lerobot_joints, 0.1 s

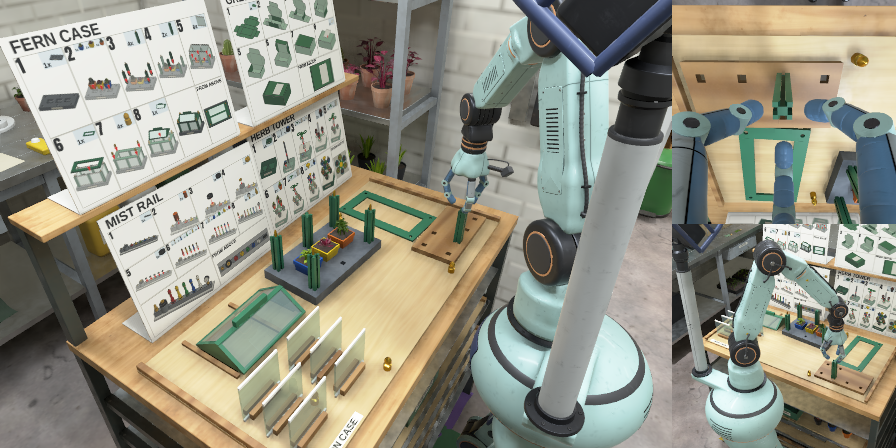R joints 46 12 125 4 40 -108, 268 -272 149, 0 0 -100, 51 86 0, 42, tips 0 -29 147, 25 14 147, -25 14 147. Torso joints 321. Base. Camera -25 793 810, 44 -69 -57, -84 -54 0
{"j1.pos": 45.6, "j2.pos": 12.3, "j3.pos": 124.9, "j4.pos": 4.0, "j5.pos": 40.0, "j6.pos": -108.0, "grip.pos": 29, "thumb_x.pos": 0.0, "thumb_y.pos": -28.9, "thumb_z.pos": 146.5, "index_x.pos": 25.0, "index_y.pos": 14.2, "index_z.pos": 146.7, "middle_x.pos": -25.2, "middle_y.pos": 14.4, "middle_z.pos": 146.6, "t1.pos": 321.5, "forward.pos": 0.0, "left.pos": 0.0, "turn_left.pos": 0.0}

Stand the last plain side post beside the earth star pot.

{"j1.pos": 45.6, "j2.pos": 13.0, "j3.pos": 125.4, "j4.pos": 4.0, "j5.pos": 38.8, "j6.pos": -108.0, "grip.pos": 29, "thumb_x.pos": 0.0, "thumb_y.pos": -28.9, "thumb_z.pos": 146.5, "index_x.pos": 25.1, "index_y.pos": 14.2, "index_z.pos": 146.7, "middle_x.pos": -25.4, "middle_y.pos": 14.3, "middle_z.pos": 146.6, "t1.pos": 321.4, "forward.pos": -0.1, "left.pos": 0.0, "turn_left.pos": 0.0}
